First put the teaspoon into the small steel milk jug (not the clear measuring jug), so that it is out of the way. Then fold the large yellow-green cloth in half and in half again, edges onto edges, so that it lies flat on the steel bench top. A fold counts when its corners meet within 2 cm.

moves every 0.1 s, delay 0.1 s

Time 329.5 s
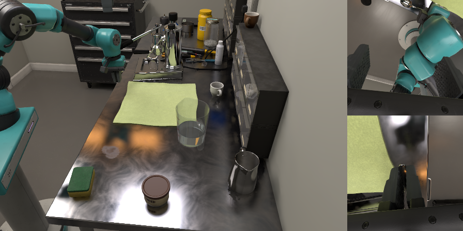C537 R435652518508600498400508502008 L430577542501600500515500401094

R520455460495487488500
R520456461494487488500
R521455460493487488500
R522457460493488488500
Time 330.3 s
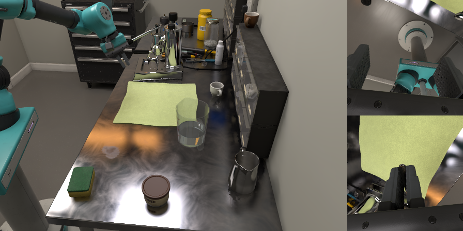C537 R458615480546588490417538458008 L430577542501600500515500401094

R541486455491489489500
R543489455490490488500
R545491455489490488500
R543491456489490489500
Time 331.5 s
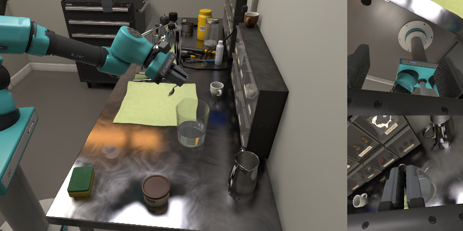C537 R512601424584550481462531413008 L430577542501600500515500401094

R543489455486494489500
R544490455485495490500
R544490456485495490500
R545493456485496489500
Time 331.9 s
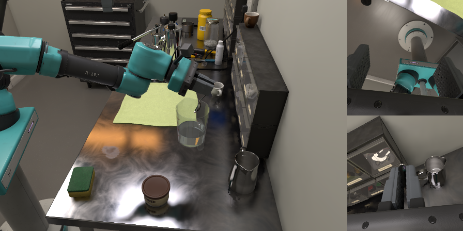C537 R533596402593531479474512404008 L430577542501600500515500401094

R544497459486497490500
R544507465490498493500
R541517474495499496500
R538526484498499498500
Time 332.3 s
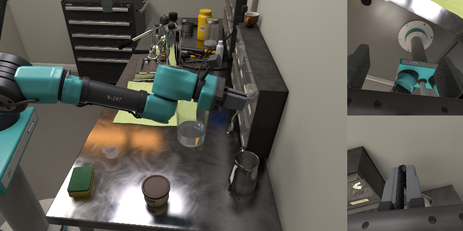C537 R551598387596518479478500402008 L430577542501600500515500401094

R535531490
R527527495
R520521497
R510511499
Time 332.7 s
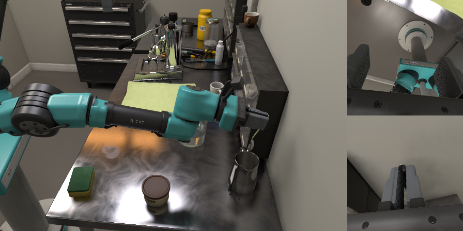C537 R562608383596517479479499402008 L430577542501600500515500401094

R503504500
hold
hold
hold
hold
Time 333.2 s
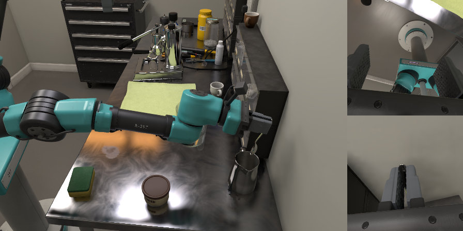C537 R564610383596517479479500402008 L430577542501600500515500401094

R498505501
R496512501
R495524501
R494535502
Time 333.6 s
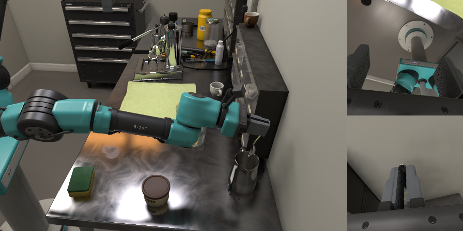C537 R562616384596517479478500402008 L430577542501600500515500401094

R494541502
R494541501
R495535501
R496527501
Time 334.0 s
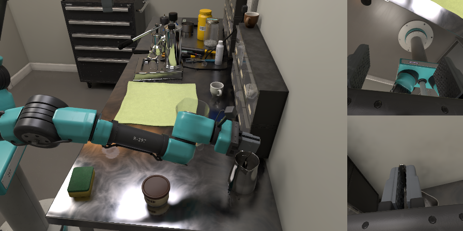C537 R560632384596517479478500402008 L430577542501600500515500401094

R498520501
R499515501
R499508500
hold
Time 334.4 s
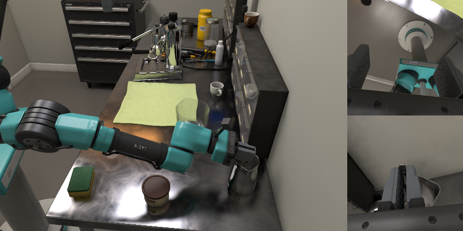C537 R559639384596517479478500402008 L430577542501600500515500401094

hold
hold
R500499500500500500516
hold
hold
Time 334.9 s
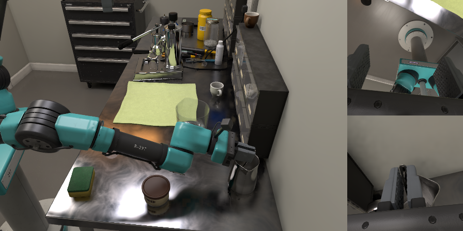C537 R559639384596517479478500402019 L430577542501600500515500401094

hold
R499499500
R494490501
R488480503500500499506
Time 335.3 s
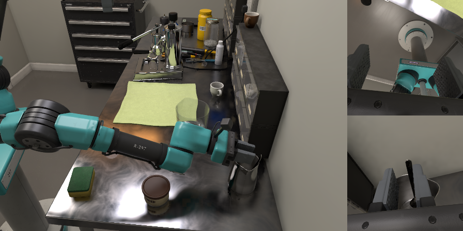C537 R558637384596517479478500402024 L430577542501600500515500401094

R483474505
R479475507502500501508
R467477513509502506500
R455483519516503511504
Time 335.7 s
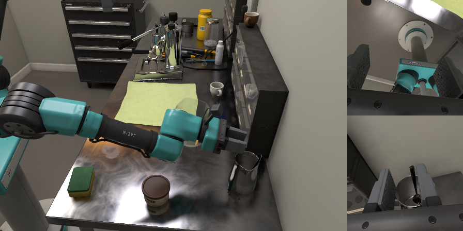C537 R547627388595521479477505403034 L430577542501600500515500401094

R448485524520505514500
R445489525521507515504 L501502500500499500500
R446491526521508515500 L507510499500495500500
R446491526521510516505 L515520496500489500495
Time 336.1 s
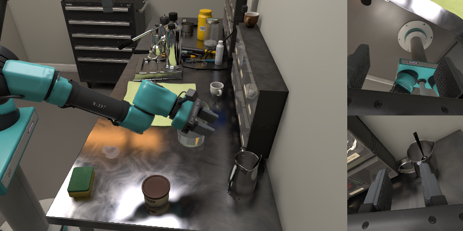C537 R524621399587546481466528410041 L431579542501600500518500402094

R444491528520511516500 L524533493500483500500
R444493530519512516504 L530542492500478500493
R447496534519513517500 L534548491500475500500
R449501540518514517504 L535548491500474500497
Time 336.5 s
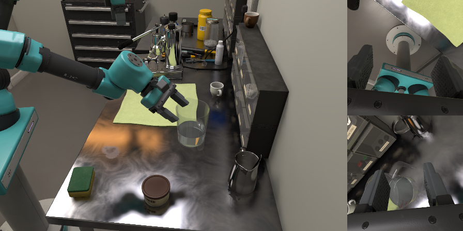C537 R501617412571569484444541429050 L444596539500600500547500412086

R454508545517515517500 L535548491500475500500
R462515548515515517504 L534546491500475500496
R471523553514516518500 L534547491501475500500
R480529554514518518504 L534548491501475499497
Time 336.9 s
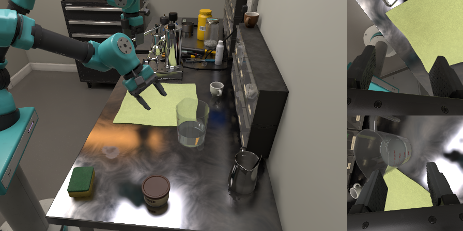C537 R485622429552585488423540450058 L457613535500600500574500432079

R490534553512518518500 L534547492500475499500
R497537552511518518504 L535547491500475499497
R500539551510518518500 L535546491500475500500
R501538550508518518504 L533546491500476500497
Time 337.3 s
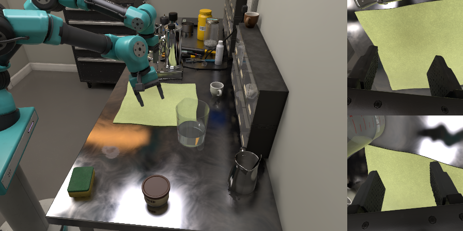C537 R481638454522597495404521483066 L474636531500600500595500468073

R501541547506518517500 L530548493500478500500
R501541540505516514500 L524546494501482499500
R501540525503509508500 L515543496501490499500
R501539512 L507539498
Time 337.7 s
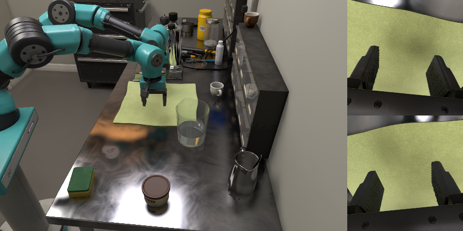C537 R481656471501600499400501506070 L484656528499600501600501494070

R500532504 L502531500
R500523501 L501522500
R500511500 L500510500
L500504500
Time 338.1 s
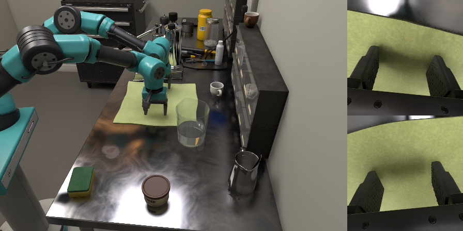C537 R482666472501600500400501506070 L485666528500600500600500494070

R500500500
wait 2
R501503501 L500502501
R501507502 L501505502
R501510502 L501508503
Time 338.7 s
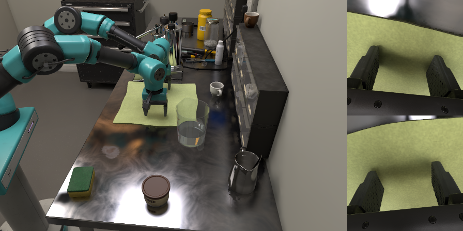C537 R482668472501600500400501506070 L485667528500600501600500494070

R501509502 L501509502
R501509501 L500509501
R500508500
R500507500500500501497 L500507501
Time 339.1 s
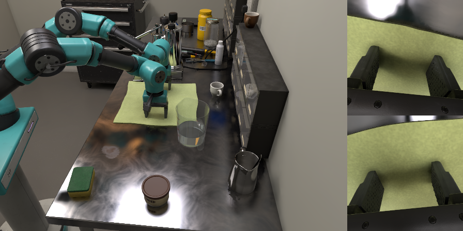C537 R482670473501600500400501506071 L485668529501600501600499494069

R500506500500500500496 L500505501
R500504500
R500504500499500500490 L499505500500500500490
R500504500499500500490 L499504500500500500490
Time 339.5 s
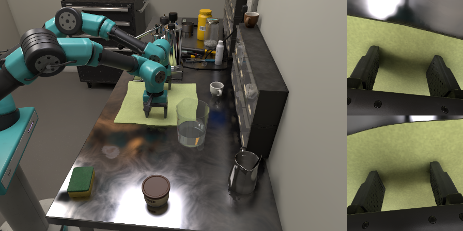C537 R482670473501600500400501506063 L485668529501600500600499494069

R500504500500500500490 L500504500500500501490
R500504500500500500490 L500504500500500501490
R500504500500500500490 L500504500500500500490
L500504500500500500490
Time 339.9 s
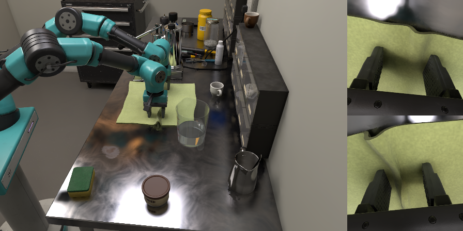C537 R482670473501600500400501506047 L485668529500600500600500494056

L499504500500500501490
hold
L500504500500500500497
hold
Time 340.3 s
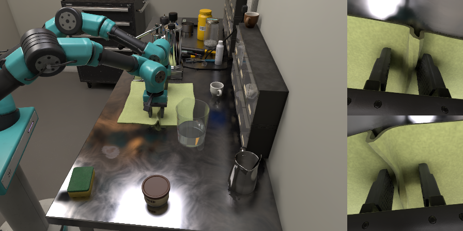C537 R482670473501600500400501506039 L485668529500600500600500494037

R500503499500500501490 L500504500500500500490
R500504499500500501490 L500504500500500501490
R500504500499500500490 L499504500500500501490
R499504500499500500490 L499504500500500500490
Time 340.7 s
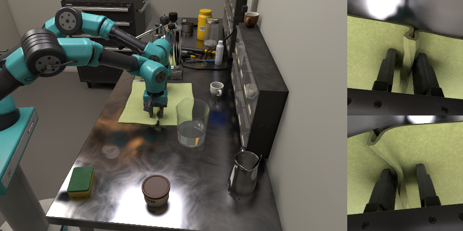C537 R482670473500600500400500506028 L485668529500600500600500494023

R499504500500500500490 L499504500500500500490
R500504500500500500490 L500504500500500500491
R500504500500500500491 L500504500500500501495
R499504499500500501494 L500504500500500501495
